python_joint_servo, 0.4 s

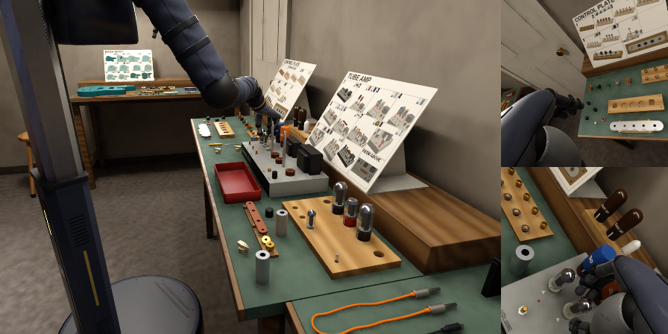R joints 22 23 -43 84 6 -58 44, 559 -158 98, 0 0 -100, 100 -2 0, 28, tips 14 25 124, 24 68 125, 6 69 125, -10 42 59, -22 40 53. L joints 32 73 -17 129 63 -84 42, 459 330 454, 0 0 -100, -100 0 0, 96, tips 15 12 123, 21 -106 124, 4 -106 125, -13 -107 122, -28 -104 102. Torso joints 931. Base. Camera -291 -955 450, 64 66 -38, 72 -69 0
right.servo_j([0.378, 0.402, -0.745, 1.468, 0.107, -1.010, 0.776])
right.gripper.move(0.028)
right.move_thumb(0.014, 0.025, 0.124)
right.move_index(0.024, 0.068, 0.125)
right.move_middle(0.006, 0.069, 0.125)
right.move_ring(-0.010, 0.042, 0.059)
right.move_little(-0.022, 0.040, 0.053)
left.servo_j([0.565, 1.278, -0.300, 2.256, 1.102, -1.474, 0.741])
left.gripper.move(0.096)
left.move_thumb(0.015, 0.012, 0.123)
left.move_index(0.021, -0.106, 0.124)
left.move_middle(0.004, -0.106, 0.125)
left.move_ring(-0.013, -0.107, 0.122)
left.move_little(-0.028, -0.104, 0.102)
torso.move(0.931)
base.move(0.000, 0.000, 0.000)

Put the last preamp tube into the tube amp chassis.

right.servo_j([0.382, 0.411, -0.739, 1.502, 0.117, -1.040, 0.771])
right.gripper.move(0.031)
right.move_thumb(0.015, 0.024, 0.124)
right.move_index(0.024, 0.070, 0.125)
right.move_middle(0.006, 0.069, 0.126)
right.move_ring(-0.010, 0.041, 0.064)
right.move_little(-0.021, 0.039, 0.059)
